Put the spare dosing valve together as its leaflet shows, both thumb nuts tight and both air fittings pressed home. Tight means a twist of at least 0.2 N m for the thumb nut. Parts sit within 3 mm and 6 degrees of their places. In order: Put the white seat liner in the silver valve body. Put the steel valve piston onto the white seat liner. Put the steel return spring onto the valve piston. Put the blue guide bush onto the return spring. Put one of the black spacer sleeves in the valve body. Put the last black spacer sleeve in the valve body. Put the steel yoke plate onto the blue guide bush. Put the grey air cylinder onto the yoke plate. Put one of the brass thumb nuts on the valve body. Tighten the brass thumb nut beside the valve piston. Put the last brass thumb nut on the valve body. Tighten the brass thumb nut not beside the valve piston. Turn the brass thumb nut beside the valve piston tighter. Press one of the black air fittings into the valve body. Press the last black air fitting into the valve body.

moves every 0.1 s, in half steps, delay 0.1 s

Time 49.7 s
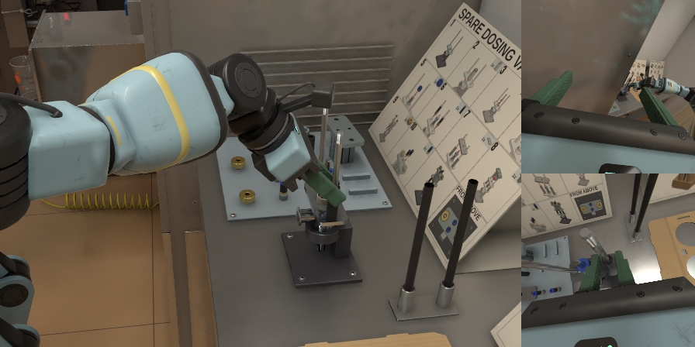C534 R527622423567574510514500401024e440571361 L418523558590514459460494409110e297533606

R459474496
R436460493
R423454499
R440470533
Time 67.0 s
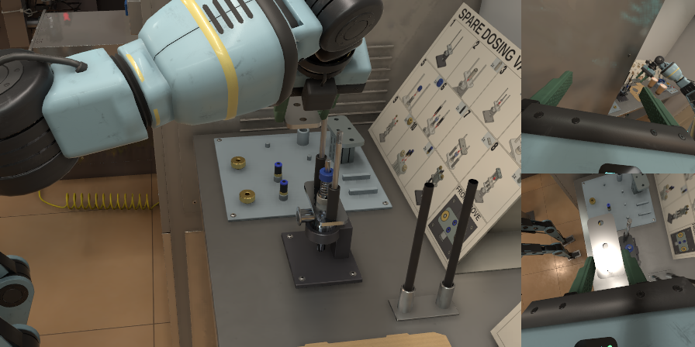C534 R514594425493584553599499514044e448565368 L418523558590514459460494409110e297533606

hold
hold
R519500503
R537500506
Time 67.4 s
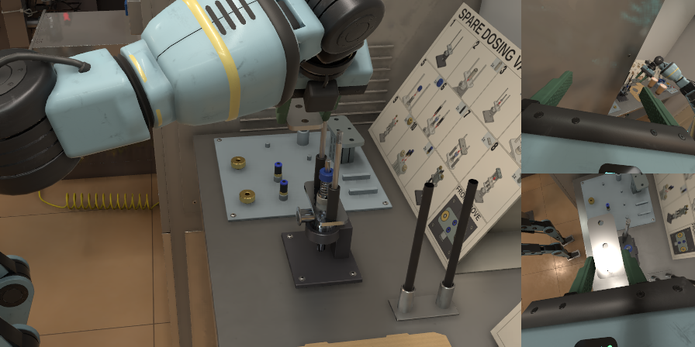C534 R515595425494584553599499513044e449565369 L417523558590514459460494409110e297533606

R548502510
R545502509
R533506505
R519510503
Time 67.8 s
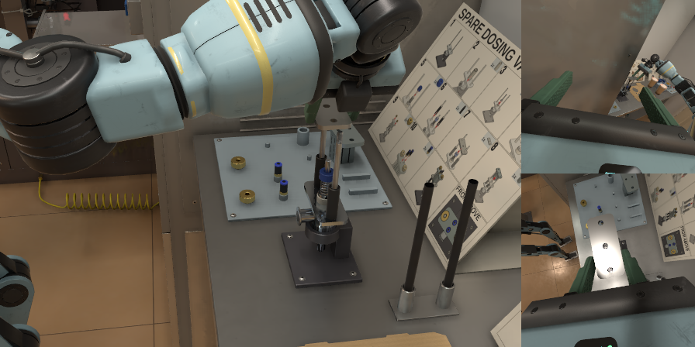C534 R525595427493584553599499514044e455565377 L418523558590514459460494409110e297533606

R509514500
R502514499
R499518498e495500493
R500526500
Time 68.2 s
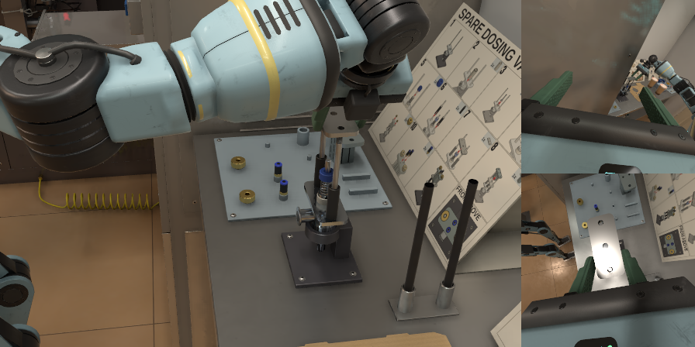C534 R526599427494585553599499513044e456566377 L418523558590514459460494409110e297533606

R500540500
R500552500
R500556500
R498550501
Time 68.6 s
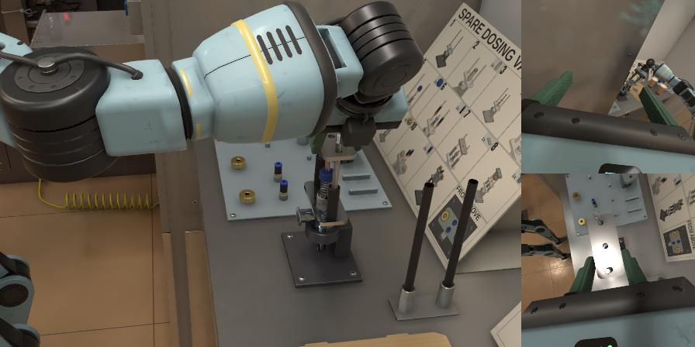C534 R526610427494584553599499514044e455569377 L418523558590514459460494409110e297533606

R498540501
R500528500
R500524500
R500524500
